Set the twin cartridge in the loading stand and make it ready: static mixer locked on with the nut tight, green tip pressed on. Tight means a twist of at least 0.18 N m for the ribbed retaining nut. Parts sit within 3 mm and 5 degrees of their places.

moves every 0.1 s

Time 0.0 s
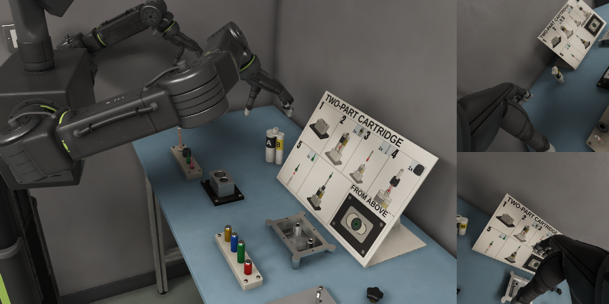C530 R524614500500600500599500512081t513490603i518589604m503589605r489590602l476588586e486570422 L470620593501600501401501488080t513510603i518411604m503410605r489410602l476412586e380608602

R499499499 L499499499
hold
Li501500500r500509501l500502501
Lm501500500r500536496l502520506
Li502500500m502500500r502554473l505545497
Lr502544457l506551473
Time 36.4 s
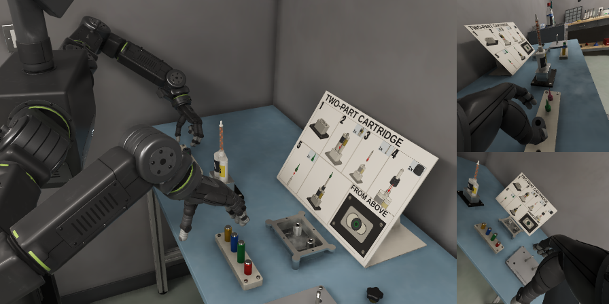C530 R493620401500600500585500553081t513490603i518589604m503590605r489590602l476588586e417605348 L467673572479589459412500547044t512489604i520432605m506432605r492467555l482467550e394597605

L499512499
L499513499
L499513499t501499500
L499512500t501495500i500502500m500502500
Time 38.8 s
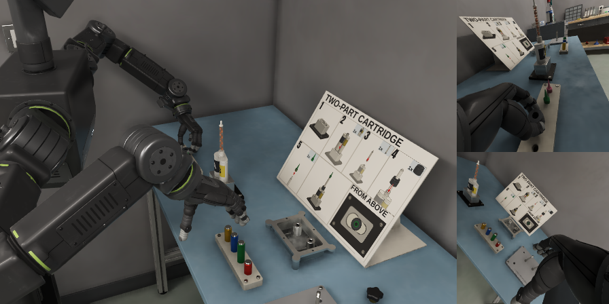C530 R493620401500600500585500553081t513490603i518589604m503590605r489590602l476588586e417605348 L467681572479589459412500547020t513479604i520447605m505445605r492467552l483467547e397600605

L499499500t501486497r500500498l500500498
L499497500m500508497r500500498l500500498
L499495500t501486496r500500498
L499492500i499507498r500499498l500500498
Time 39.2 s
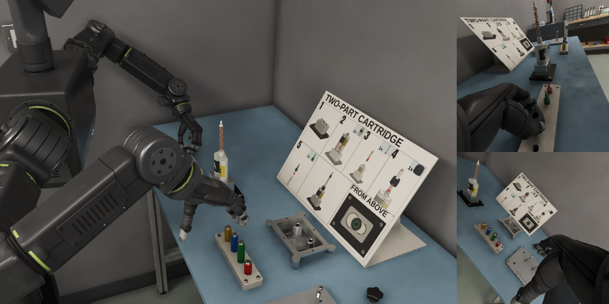C530 R493620401500600500585500553081t513490603i518589604m503590605r489590602l476588586e417605348 L467680572479589459412500547020t513478604i520447605m505445605r492467550l482467545e397600605

L499490500t501485496
L499487500m500509497l500499499
L499484499r500499499l500499499
L500481499
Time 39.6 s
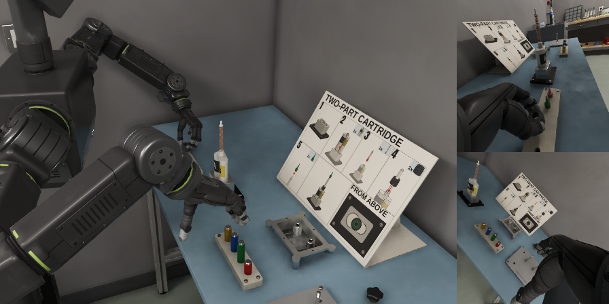C530 R493620401500600500585500553081t513490603i518589604m503590605r489590602l476588586e417605348 L467675572479589459412500547020t513478604i520447605m506445606r492465548l482466543e395598605

L500478499l500499499
L500475498
L500473498r500499499
L501470497
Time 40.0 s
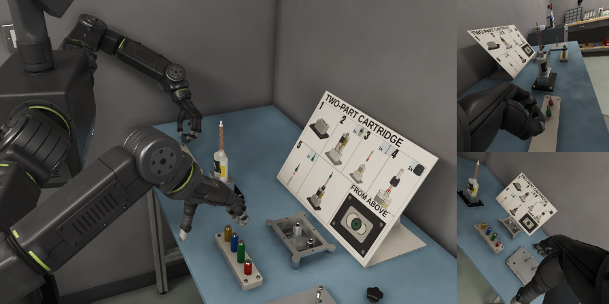C530 R493620401500600500585500553081t513490603i518589604m503590605r489590602l476588586e417605348 L467668572479589459412500547020t513478604i520447605m506445606r492465548l482465543e392595605

L502468496t501484495m499510496
L503466493t501483495i499508497
L505465490t501482495e494498499
L507463486
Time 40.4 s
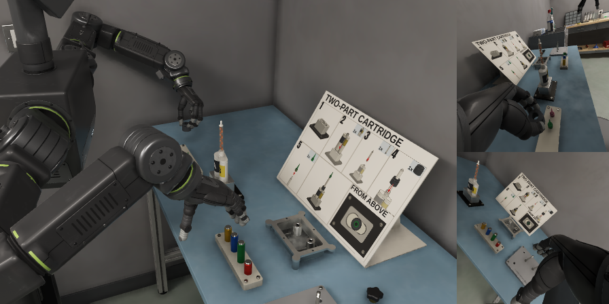C530 R493620401500600500585500553081t513490603i518589604m503590605r489590602l476588586e417605348 L469654569479589459412500547019t513478604i520448605m505445605r492464547l482465543e389593605

L509462482i498507498
L511462479
L513463476
L514465474
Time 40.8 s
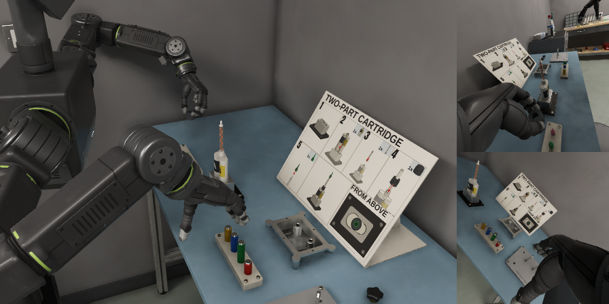C530 R493620401500600500585500553081t513490603i518589604m503590605r489590602l476588586e418606348 L473641561479589460412500547019t513478604i519448605m505445605r492464547l482465543e390593605

L515467472
L516470471
L516473471
L518475470e529508501
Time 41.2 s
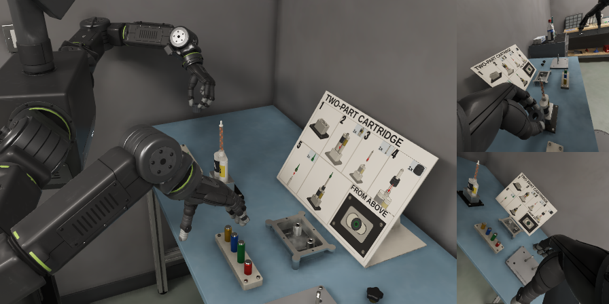C530 R493620401500600500585500553081t513490603i518589604m503590605r489590602l476588586e418606348 L479631551478589459412500547019t513478604i519448605m505445605r492464547l482465543e398597606

L518477469t500486496i500506498m500509496
L519480469t499489497i500504499m500508497
L519485469
L519490470e536508495
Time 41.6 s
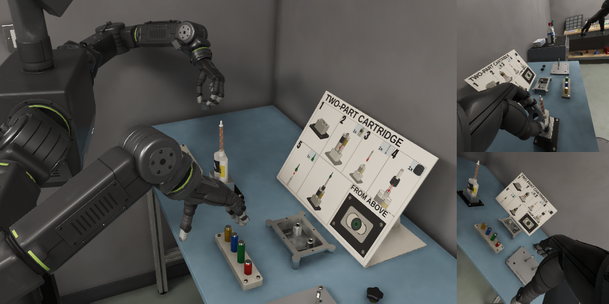C530 R493620400500600500585500553081t513490603i518589604m503590605r489590602l476588586e417605348 L485625542478589459412500547019t513478604i520448605m505445605r492464547l482465543e410600605

L519496471t500488497m500507497
L517500474
L516502476t500487497m500508497
L514503479t501486496i499505498
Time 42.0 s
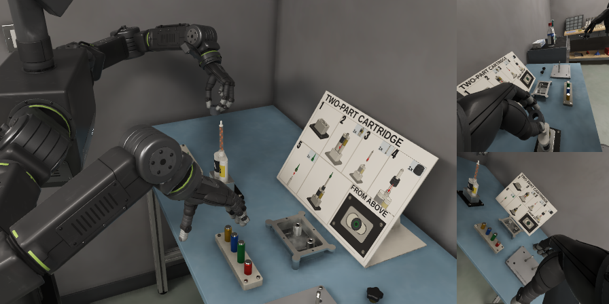C530 R493620400500600500585500553081t513490603i518589604m503590605r489590602l476588586e417605348 L492624532478589459412500547019t512478604i520448605m505445605r492464547l482465543e422603603

L512504481
L507503487
hold
hold
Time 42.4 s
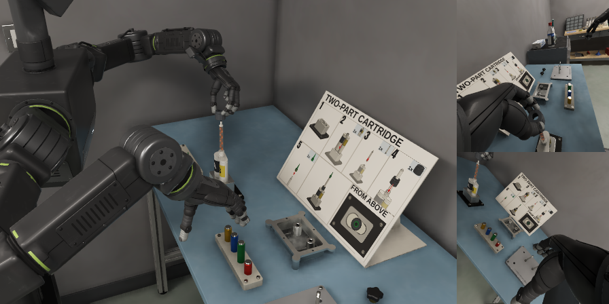C530 R493620400500600500585500553081t513490603i518589604m503590605r489590602l476588586e417605348 L496625527479589459412500547019t513478604i520448605m505445605r492464547l482465543e427604601

hold
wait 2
L499500500
L500501500503500502500
L500503499505500503500
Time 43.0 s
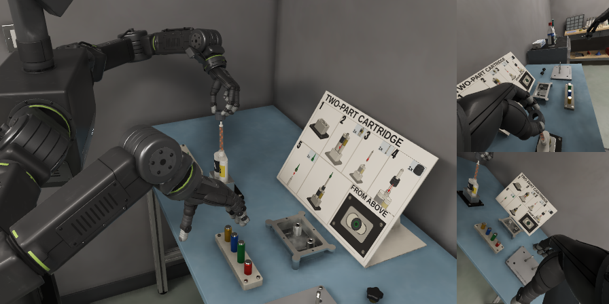C530 R493620400500600500585500553081t513490603i518589604m503590605r489590602l476588586e417605348 L496626527478589460412500547019t513478604i520448605m505445605r492464547l482465543e428605601

L501504498507500504500
L502504498508500504500
L501504499e510496496
L500505499
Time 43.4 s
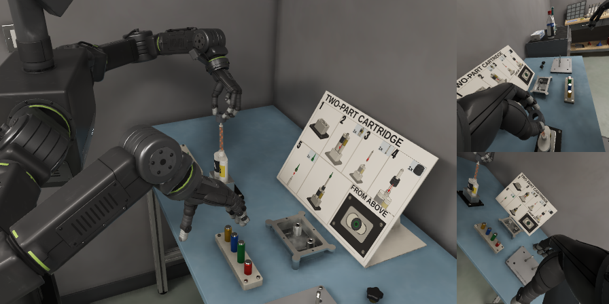C530 R493620400500600500585500553081t513490603i518589604m503590605r489590602l476588586e417605348 L496627526474591467412492547019t513478604i520448605m505445605r492464547l482465543e432604599

L499505500
L498506500
L498506500
L499506500
